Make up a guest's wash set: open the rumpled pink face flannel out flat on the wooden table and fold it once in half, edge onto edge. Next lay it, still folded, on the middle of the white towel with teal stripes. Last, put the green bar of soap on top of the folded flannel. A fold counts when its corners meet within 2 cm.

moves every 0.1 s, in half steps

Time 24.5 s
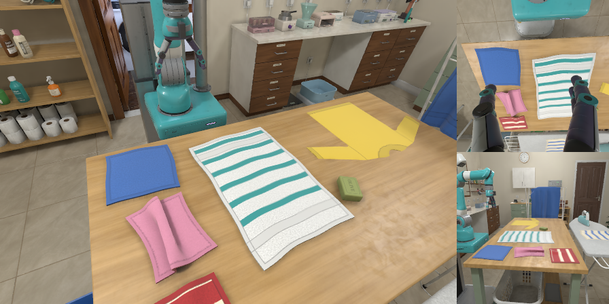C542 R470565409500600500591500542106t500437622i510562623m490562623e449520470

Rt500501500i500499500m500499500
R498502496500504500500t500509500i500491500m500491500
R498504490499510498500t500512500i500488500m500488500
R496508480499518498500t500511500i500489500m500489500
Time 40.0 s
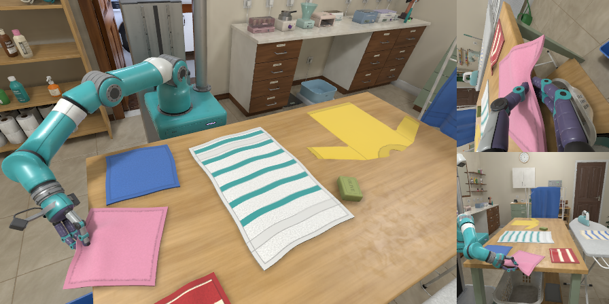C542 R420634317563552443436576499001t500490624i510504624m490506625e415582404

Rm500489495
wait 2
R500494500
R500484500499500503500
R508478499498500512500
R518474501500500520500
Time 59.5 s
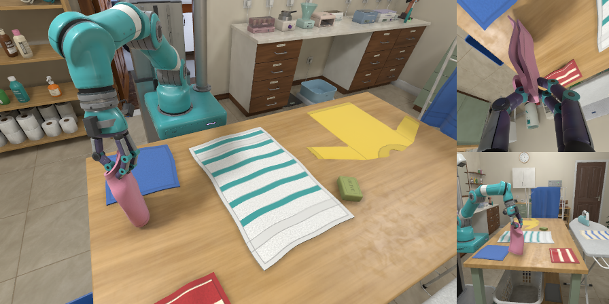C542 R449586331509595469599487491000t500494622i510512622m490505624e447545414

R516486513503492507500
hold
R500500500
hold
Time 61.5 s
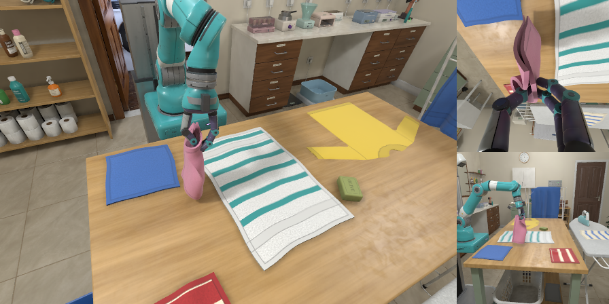C542 R489584351496595470594514532000t500495622i510512622m490505624e466534428

R575504537498478510500
R572512534498482510500
R566520532497486508500
R561530530496492511500
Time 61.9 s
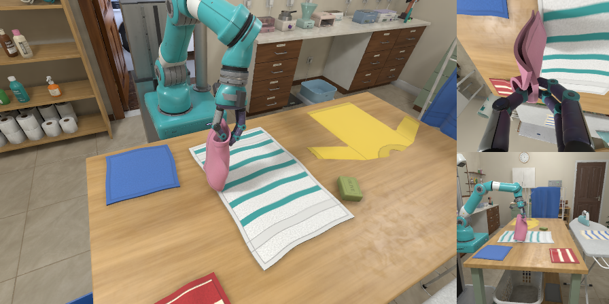C542 R504587358493594468587522544000t500495622i510512622m490505623e473534432

R556534528494496511500
R553538527494498511500
R553540527494500511500
R551540528494500511500
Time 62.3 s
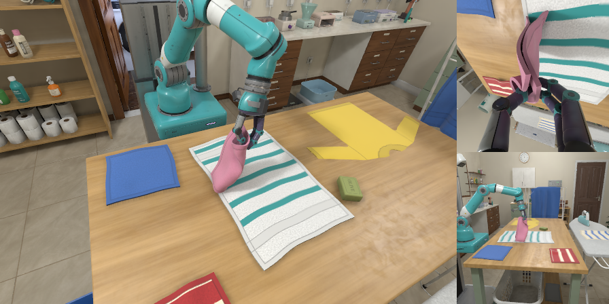C542 R515594364485592463584531544000t500495622i510511622m490505623e480536434

R550542526495500509500
R548546525497500508500
R545548524496500506500
R544548522496500506500
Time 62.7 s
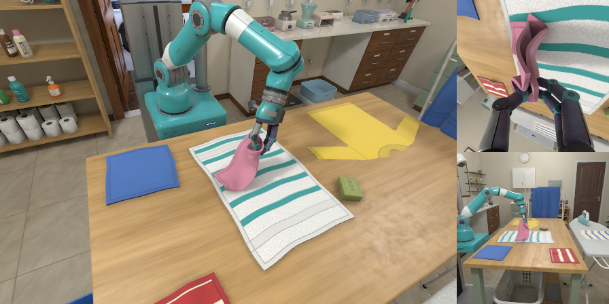C542 R525604369479589460582538543000t500495622i510511622m490505623e488541435

R542550521496500506500
R539552520497498508500
R537550519497498508500
R535546520495500509500
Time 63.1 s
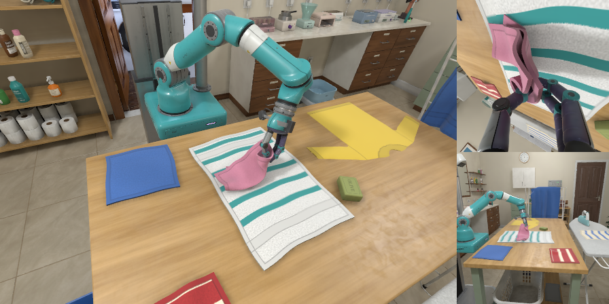C542 R534614373475587458580544542000t500495622i510511622m490505623e497547435

R534544518495500509500
R531540517495500509500
R530534515495500509500
R528528514495500509500
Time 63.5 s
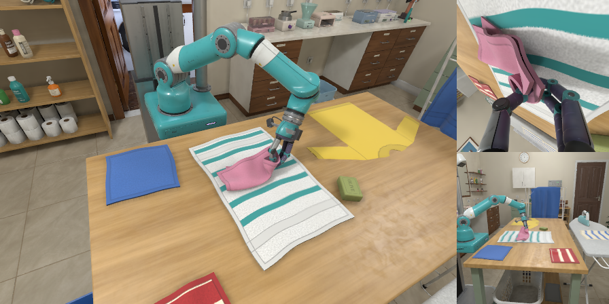C542 R540623377469583455577550540000t500495622i510511621m490505623e504556436

R525526513495500509500
R519520509496500506500
R511512506497500503500
R506506504
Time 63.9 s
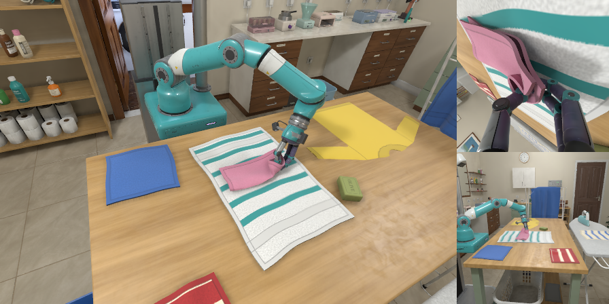C542 R544627379465581453574555538000t500495622i510511621m490505623e509563436

hold
hold
hold
R504500498
R510500498498500501500
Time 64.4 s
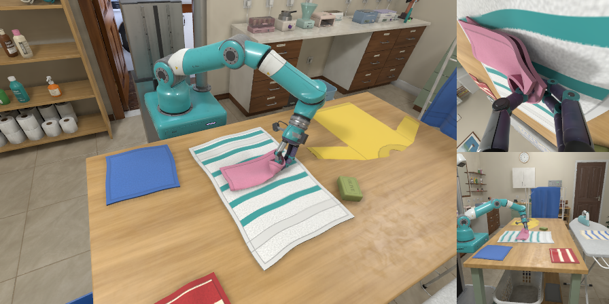C542 R545627379465580452574555538000t500495622i510511621m490505623e509563437

R517500495496498500500
R522500495494498501500
R518500497494500501500
R514500496
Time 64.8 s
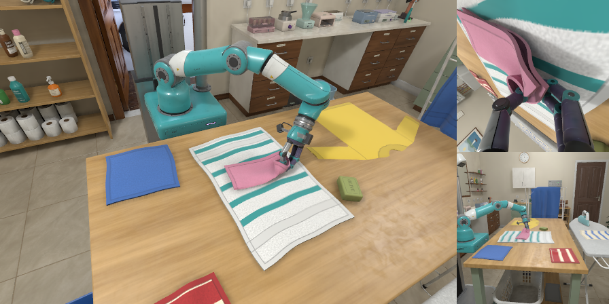C542 R549627378464578449574557536000t500495622i510511621m490505623e512568437

hold
R502500499
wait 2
Rt500515492i500493498m500488494
Rt500502497i500500499m500499498
